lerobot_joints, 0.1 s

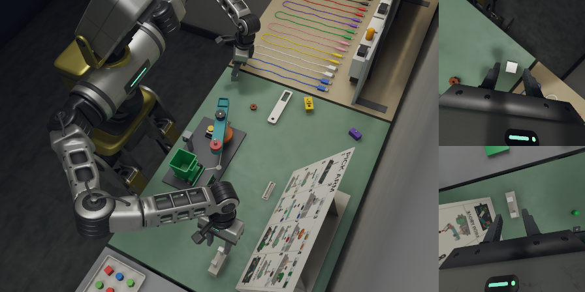R joints 104 39 -116 89 -89 85 -42, 493 -261 133, 0 -26 -97, -100 -1 0, 42. L joints 104 104 -123 129 -93 87 -128, 206 376 66, -24 -12 -96, -43 91 0, 48. Torso joints 405. Base. Camera 739 -546 1231, -31 43 -85, 88 48 -7
{"right_j1.pos": 104.3, "right_j2.pos": 38.9, "right_j3.pos": -115.7, "right_j4.pos": 89.5, "right_j5.pos": -88.6, "right_j6.pos": 84.9, "right_j7.pos": -42.1, "right_grip.pos": 38, "left_j1.pos": 104.4, "left_j2.pos": 103.9, "left_j3.pos": -123.2, "left_j4.pos": 129.4, "left_j5.pos": -92.7, "left_j6.pos": 86.7, "left_j7.pos": -128.4, "left_grip.pos": 44, "t1.pos": 404.9, "forward.pos": 0.0, "left.pos": 0.0, "turn_left.pos": 0.0}

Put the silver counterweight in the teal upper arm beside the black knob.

{"right_j1.pos": 104.3, "right_j2.pos": 38.9, "right_j3.pos": -115.7, "right_j4.pos": 89.4, "right_j5.pos": -88.6, "right_j6.pos": 84.9, "right_j7.pos": -42.1, "right_grip.pos": 38, "left_j1.pos": 104.3, "left_j2.pos": 103.9, "left_j3.pos": -123.2, "left_j4.pos": 129.4, "left_j5.pos": -93.0, "left_j6.pos": 86.4, "left_j7.pos": -128.3, "left_grip.pos": 44, "t1.pos": 404.9, "forward.pos": 0.0, "left.pos": 0.0, "turn_left.pos": 0.0}
